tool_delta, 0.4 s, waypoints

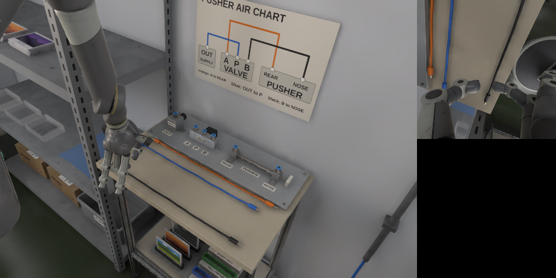R -219 705 735, 8 98 16, -37 18 -91, 22, tips 0 -24 158, 30 120 161, 0 21 160, -30 120 161. Camera 752, 3 63 78, 100 -5 0

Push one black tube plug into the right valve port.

R423495493479499523501t500500499i500505496m500501500r500505496
